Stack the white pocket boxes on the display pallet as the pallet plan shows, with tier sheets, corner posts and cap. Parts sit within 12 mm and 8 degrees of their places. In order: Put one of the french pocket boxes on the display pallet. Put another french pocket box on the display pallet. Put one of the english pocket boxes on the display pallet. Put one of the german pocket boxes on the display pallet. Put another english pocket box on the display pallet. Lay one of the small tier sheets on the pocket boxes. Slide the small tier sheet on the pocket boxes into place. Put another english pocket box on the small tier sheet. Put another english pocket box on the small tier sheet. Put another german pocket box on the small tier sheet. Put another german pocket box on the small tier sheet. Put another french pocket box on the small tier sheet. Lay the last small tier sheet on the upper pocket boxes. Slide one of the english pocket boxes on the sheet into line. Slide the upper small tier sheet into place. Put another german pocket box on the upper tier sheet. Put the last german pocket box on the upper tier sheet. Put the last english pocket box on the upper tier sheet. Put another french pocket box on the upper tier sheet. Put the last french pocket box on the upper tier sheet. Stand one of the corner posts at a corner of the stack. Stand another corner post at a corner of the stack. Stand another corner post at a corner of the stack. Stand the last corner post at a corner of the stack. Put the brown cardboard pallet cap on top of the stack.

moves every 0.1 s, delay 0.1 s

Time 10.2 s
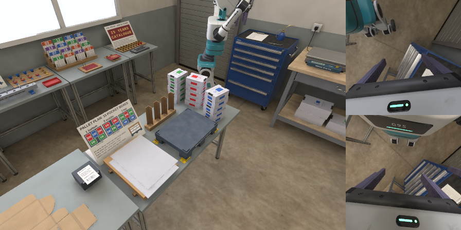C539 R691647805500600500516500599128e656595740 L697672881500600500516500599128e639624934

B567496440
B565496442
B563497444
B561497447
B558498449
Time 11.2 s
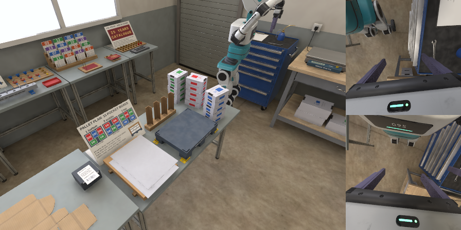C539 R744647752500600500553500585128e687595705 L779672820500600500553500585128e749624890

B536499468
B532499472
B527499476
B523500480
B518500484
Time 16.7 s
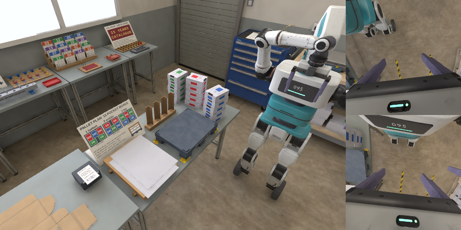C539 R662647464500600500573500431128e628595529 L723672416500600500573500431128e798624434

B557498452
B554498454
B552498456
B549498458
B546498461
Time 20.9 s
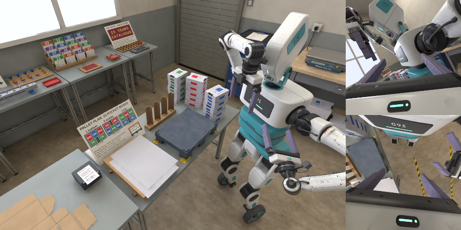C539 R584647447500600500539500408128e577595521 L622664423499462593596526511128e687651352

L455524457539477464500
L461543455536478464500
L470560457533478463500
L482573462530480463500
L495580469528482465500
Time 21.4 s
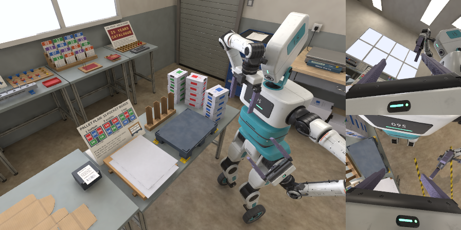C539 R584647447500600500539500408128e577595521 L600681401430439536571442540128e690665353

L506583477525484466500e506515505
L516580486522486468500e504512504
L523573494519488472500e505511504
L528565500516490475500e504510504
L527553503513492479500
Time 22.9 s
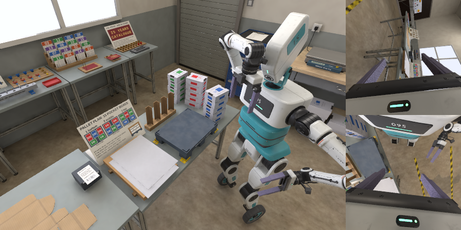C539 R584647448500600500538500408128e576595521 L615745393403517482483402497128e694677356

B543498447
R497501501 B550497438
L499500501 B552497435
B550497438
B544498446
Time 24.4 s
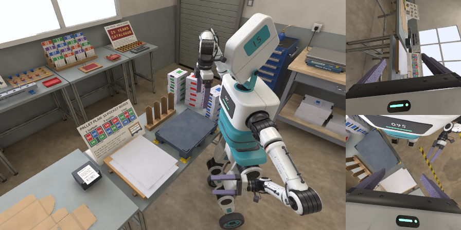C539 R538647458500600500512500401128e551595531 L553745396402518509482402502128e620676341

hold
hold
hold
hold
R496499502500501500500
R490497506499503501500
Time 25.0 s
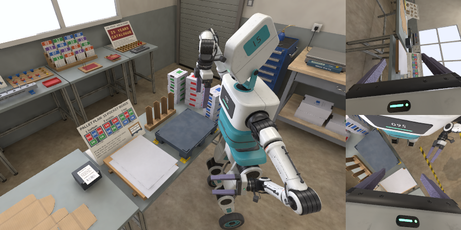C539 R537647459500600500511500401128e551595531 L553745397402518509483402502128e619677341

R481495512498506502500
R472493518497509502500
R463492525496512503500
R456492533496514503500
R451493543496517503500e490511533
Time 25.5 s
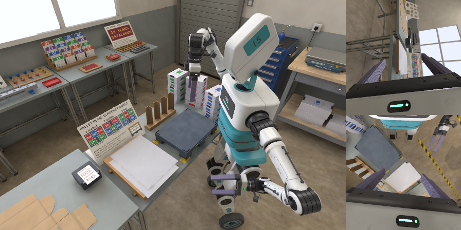C539 R523644468496600495495495400128e549596539 L553745397402518509483402502128e619677341

R446496553496520503500e490515538
R444501563497522503500e492517541
R446506574498524502500
R449513583498527501500
R454521592499529500500
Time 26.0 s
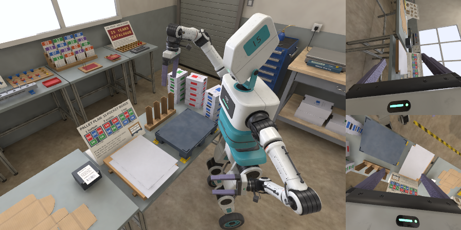C539 R493644503489599491456487411128e544605560 L553745397402518509482402502128e619676341

R463529599500529498500
R473536603501530497500
R480541605500531497500e509537543
R486542604499532497500e511541540
R490541605497535499500e513541536
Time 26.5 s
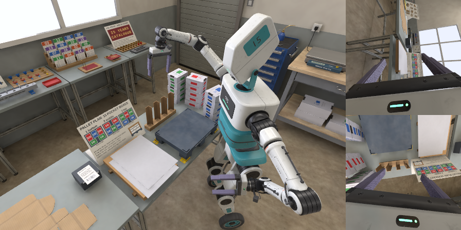C539 R478661552490599495417489445128e547622585 L553745397402518509483402502128e619677341

R497540606496537500500e516539532
R509542606497538500500e520539529
R522543603498537498500e523535524
R534543597500535497500e524532521
R543540587501532496500e526527517
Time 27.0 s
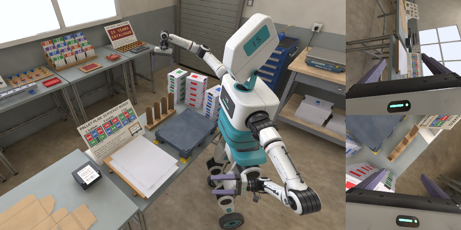C539 R483686615491599495402492517128e557643602 L553745397402518509482402502128e619677341

R549536575501529495500e526522513
R549530561502525495500
R544524547502520496500
R535518534502515496500
R524511522502510497500
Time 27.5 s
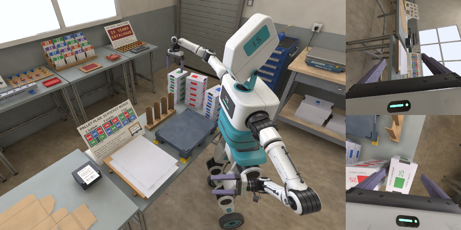C539 R508704649498600499420499560128e569654609 L553745397402518509483402502128e619677341

R512505511501505498500
R504501504
hold
hold
R499508500500500500495 L500500500500500500460
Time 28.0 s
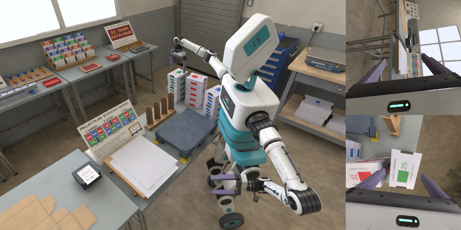C539 R513706654500600500425501566128e572656610 L553745397402518509482402502128e619677341

R498517500 L500500500500500500460
R499522500 L500500500500500500460
R499523500
R500521500500500501500
R500517500 L500500500500500500460
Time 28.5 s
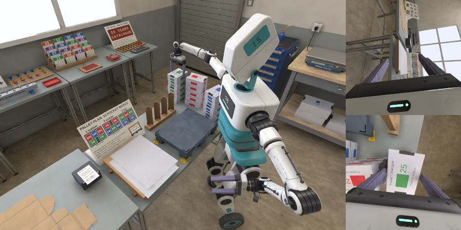C539 R513716654501600500425501566123e573658610 L553745397402518509482402502096e619677341

R500509500 L500500500500500500460
L500500500500500500460
L500500500500500500473
R500500500500500500460
R500500500500500500460
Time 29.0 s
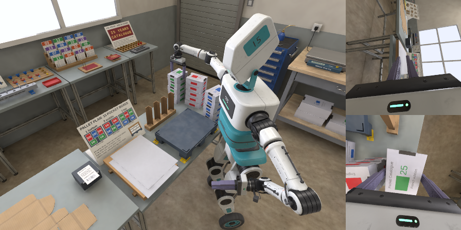C539 R513719654500600500425500566123e574659611 L553745397402518509482402502020e619677341

R500500500500500500460
hold
R500500500500500500460
R500500500500500500490
R500500500500500500490
R500500500500500500490
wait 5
R500493500
R500483500
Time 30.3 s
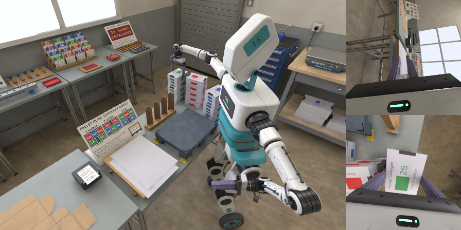C539 R513719654500600500425500566111e574659611 L553745397402518509482402502020e619677341

R499467499
R500454495
R501457482
R503467468
R505481456
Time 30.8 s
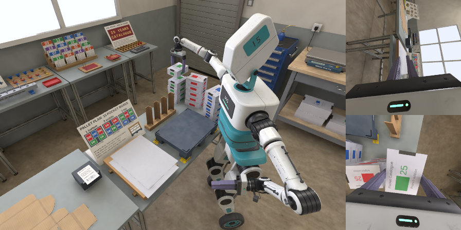C539 R513702649500600500425500566111e573657610 L553745397402518509482402502020e619676341

R505492449
R505498446
R505500446499500500500
R506502446
R506505446
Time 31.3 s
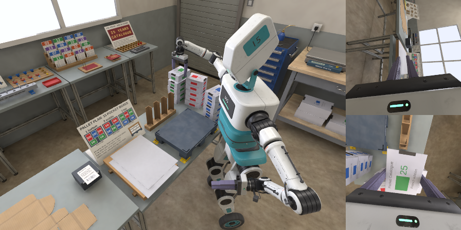C539 R515700621500600501425499566111e584662612 L553745397402518509482402502020e619677341

R505509447
R505513448
R506515448
R506516449
R505517449
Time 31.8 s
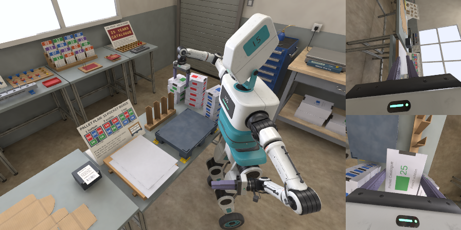C539 R518707593500600501425499566111e587663613 L553745397402518509482402502020e619677341

R505517449
R505517449
R505517449
R505517449
R506517449
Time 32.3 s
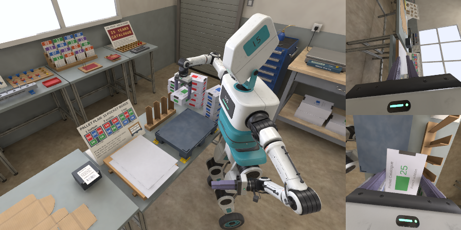C539 R520718566500600501425499566111e580661612 L553745397402518509482402502020e619677341

R506518449e466488491 Le500500500
R505518449
R504516450
R506517450
R506517449
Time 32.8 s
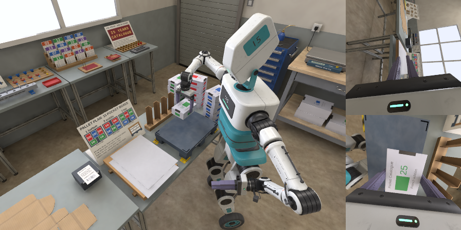C539 R523728539500600501425499566111e560655606 L553745397402518509482402502020e619677341

R506517449e452494467
R506517449e453496461
R505517450e456501457
R505517450e460505454
R505517451e465508452
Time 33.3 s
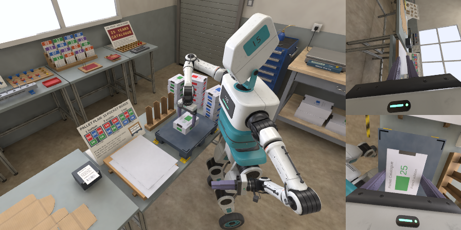C539 R525739512500600501425499566111e534654587 L553745397402518509482402502020e619677341

R505520458e473511458
R504522467
R502521483
R501518494
R500514500
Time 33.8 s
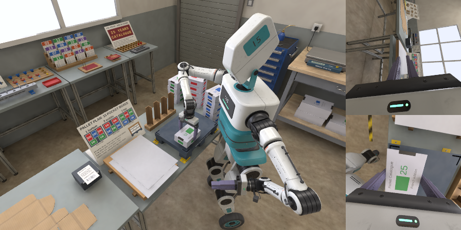C539 R527751495500600500425500566111e521660567 L553745397402518509482402502020e619677341

R500509501
R500504500
hold
hold
hold
R500498500
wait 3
R500500500500500500510
R500500500500500500504
hold
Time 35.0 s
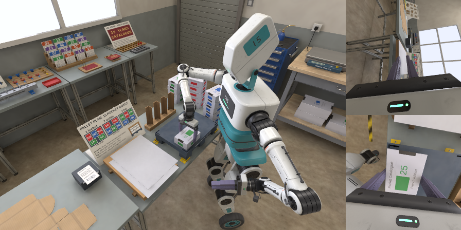C539 R527755495500600500425500566111e521663566 L553745397402518509482402502020e619676341

hold
hold
hold
hold
R500493500
R501485500
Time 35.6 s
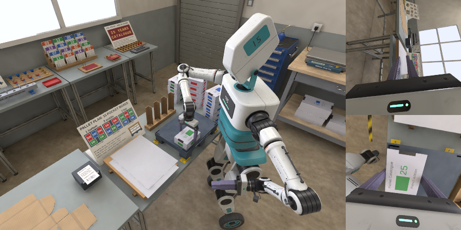C539 R527755495500600500425500566115e521663566 L553745397402518509482402502020e619677341

R501478500
R500475501
R499473509
R498471521
R497476534
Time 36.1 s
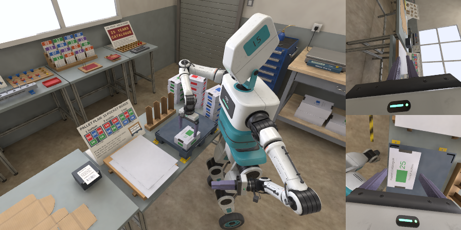C539 R527742498500600500425500566115e522657570 L553745397402518509482402502020e619677341

R496484545501500500503
R496489550e537494546
R496489551e542496544
R496489551e546500541
R495489551
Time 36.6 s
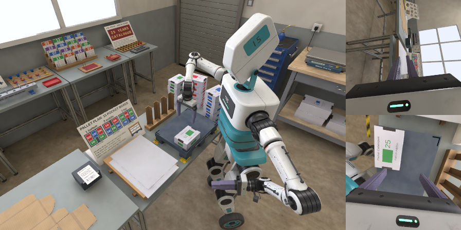C539 R525733523500600499425500566118e541653593 L553745397402518509483402502020e619676341

R495489551
R495489551
R495489552
R495489552
R495489551
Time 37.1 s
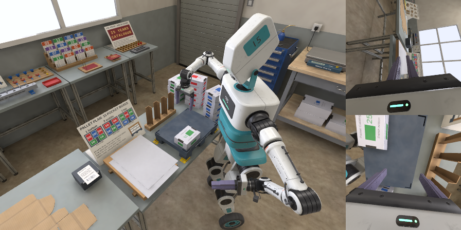C539 R522727551500600499425500566118e568658609 L553745397402518509482402502020e619676341

R495489551
R495489551
R494488551501500500503
R494488551
R495489551
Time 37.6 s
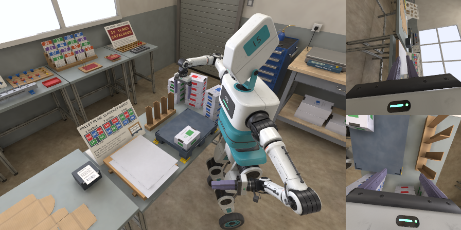C539 R520720579500600499425500566118e586663613 L553745397402518509482402502020e619676341

R495489551e508505499
R494489552e504505500
R494489551
R495489551
R495488551
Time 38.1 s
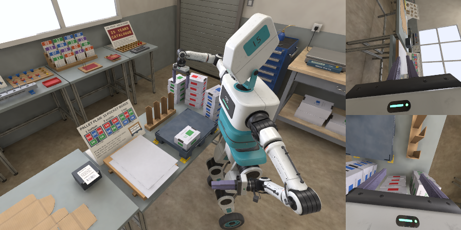C539 R517714607500600499425501566121e590665613 L553745397402518509482402502020e619677341

R494488551
R494489551
R494490551
R494492551
R494496552502501500503
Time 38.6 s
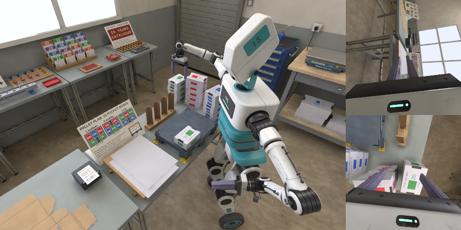C539 R515708635500600499425501566121e585662613 L553745397402518509483402502020e619677341

R494509545
R495524534502500500500
R496529521
R497525508
R498515502
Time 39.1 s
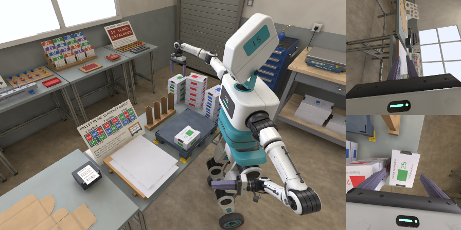C539 R513717654500600499425501566124e574659611 L553745397402518509482402502020e619677341

R499506500
hold
hold
R501508500500501500500
R502517499
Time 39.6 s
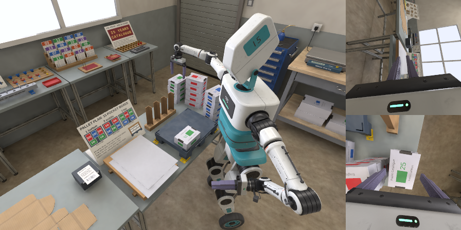C539 R513720654500600500425500566124e575660611 L553745397402518509482402502020e619676341

R502522499500501500500
R501524499
R500522500
R500517500
R500509500
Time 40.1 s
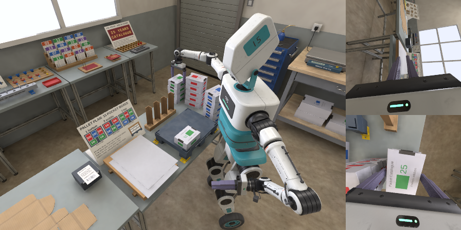C539 R514732653500600500426500567124e576661611 L553745397402518509482402502020e619676341

hold
hold
R500500500500500500460
R500500500500500500460
R500500500500500500460
R500500500500500500460
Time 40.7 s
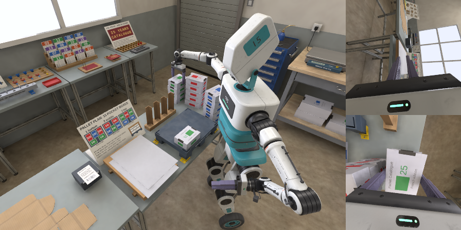C539 R514734653500600500426500567111e576661611 L553745397402518509482402502020e619676341

R500500500500500500490
R500500500500500500490
R500500500500500500490
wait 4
R500492500
R500483500
R499467499
R500452499
R500445499
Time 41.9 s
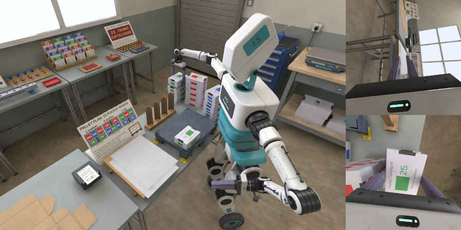C539 R514727654500600500426500567111e576661611 L553745397402518509482402502020e619677341

R500446497
R500452485500498500500
R502461471500496500500
R504476458500495500500
R505490450499495500500
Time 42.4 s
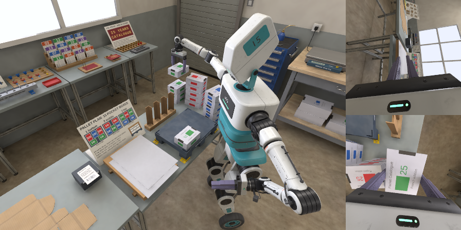C539 R514701647500600501424500565111e576658611 L553745397402518509482402502020e619677341

R506497446499494500500
R506499444499493500500
R506500444499493500500
R506502445499494500500e509505501
R506506446499494500500e505506500 Le499501500
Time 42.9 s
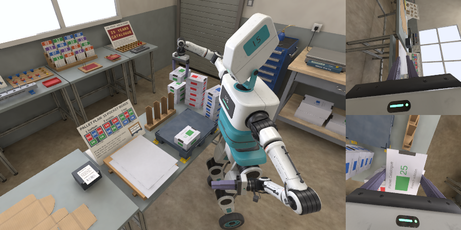C539 R517700619500600501417499556111e587661613 L553745397402518509482402502020e619677341

R506510446499493499500
R506511446499493500500
R508513447499494500500
R508513447498494500500
R507513447498494499500
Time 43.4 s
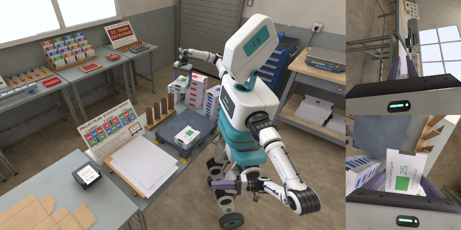C539 R521706590499600501411499547111e589663613 L553745397402518509482402502020e619677340

R507514446499494499500
R508514446499494500500
R509513447499494500500
R509513447499494500500
R508513447499493500500e464492490
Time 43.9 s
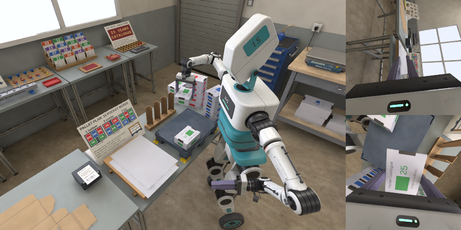C539 R525715562499600501407499537111e579660612 L553745397402518509482402502020e619677340

R509513447499493499500e459489487
R509513447499494499500e454489483
R509514448499494500500e451492476
R510513448499494500500e449494470
R511513448499494500500e449496465
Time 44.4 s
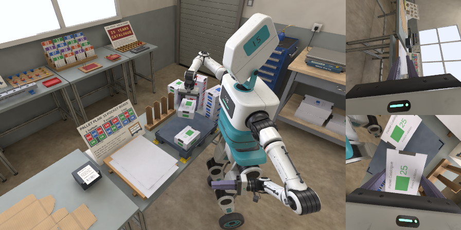C539 R529723534500600501403500525111e556656604 L553745397402518509482402502020e619677341

R511513447499494500500e449500458
R511513448499494500500e452503451
R510513449499494499500e458503450
R510512452499494499500e465504448
R508509461499495500500e476504458
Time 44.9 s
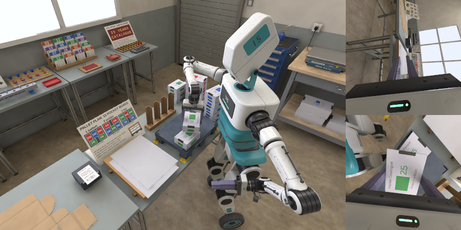C539 R535732506500600501401500514111e528656580 L553745397402518509482402502020e619677341

R506506472499497500500e485503469
R504502486e493501485
hold
hold
hold
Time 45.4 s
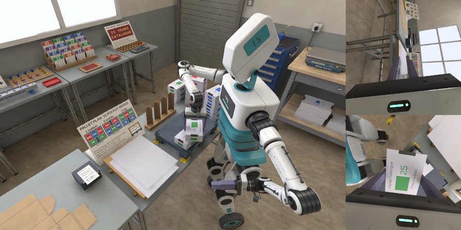C539 R537735493500600500400500510111e520657566 L553745397402518509482402502020e619676341

B500500499
B500500493
B500500482
B500500469
B500500457
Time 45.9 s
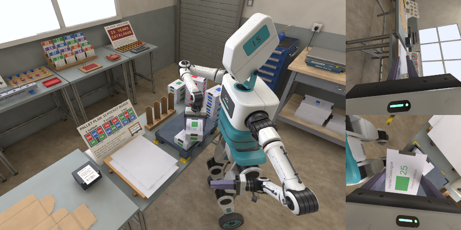C539 R538735495500600500401500512111e523657568 L551745398402518512483402502020e616677340

L499500501 B500500446
B500500438
R501498501 B500500432
B500500427
B500500425
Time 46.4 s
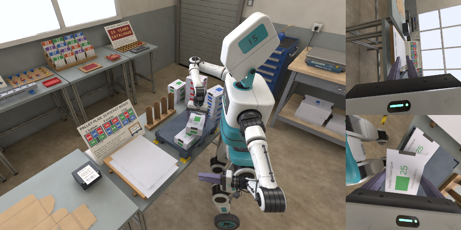C539 R542735508500600500405500530111e544657585 L537745411406518529483402505020e587677343

B500500426
B500500430
B500500435
B500500443
B500500452
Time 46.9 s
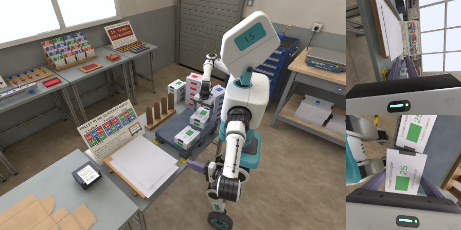C539 R555735528500600500418500557111e576658599 L521745436419518556485402510020e551677354

B500500463
B500500475
R499498499 L500500499 B500500488
L501500498
hold
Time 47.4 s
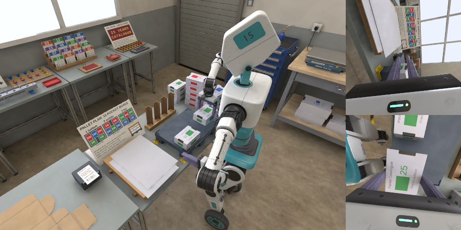C539 R562735534500600500426500567111e592658602 L517745447427518566487402512020e536677363

hold
hold
R499509499500499500500
R498520498500498500500
R498528498
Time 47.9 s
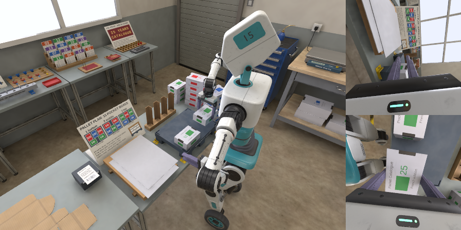C539 R561737534500600500425500567111e591659602 L517745447427518566487402512020e537677363

R499530499
R500525500
R500517500
R500512500
R501508500
